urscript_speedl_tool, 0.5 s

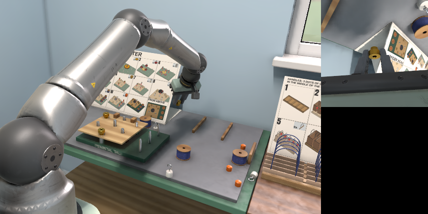R 95 420 1109, -19 85 49, -93 0 -37, 22. Base. Camera 539, 2 38 93, 100 -5 0

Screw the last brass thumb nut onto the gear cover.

speedl(in_tool([0.087, 0.228, -0.056, -0.17, -0.01, -0.30]), a=5)
rq_move(254)
set_base([0.000, 0.000, 0.000])
